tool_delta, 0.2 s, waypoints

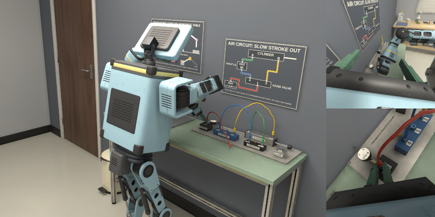R 311 731 2034, 66 75 2, 3 0 -100, 13. L 65 313 2085, 87 32 -38, -47 26 -85, 110. Base. Camera 812, 1 31 95, 100 -2 0

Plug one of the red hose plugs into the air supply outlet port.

R492499505500500500487 L499500500500500500500
